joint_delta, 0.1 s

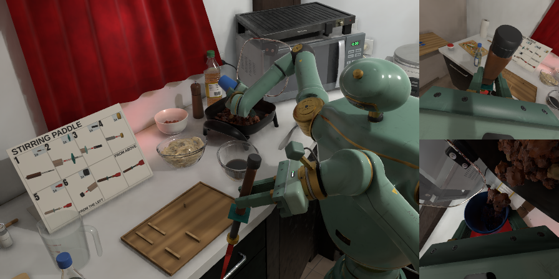R joints 68 132 -94 125 59 -123 116, 66 -747 1083, -40 -91 -10, 60 -18 -78, 67. L joints 101 44 -51 108 100 -76 45, 560 111 1300, 68 -64 -36, -68 -73 0, 26. Torso joints 289. Base. Camera 883 643 1801, -38 -77 -51, -87 48 -8

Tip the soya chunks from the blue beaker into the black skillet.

R517497480509490425591490 L500500500500499500500474 B500500500
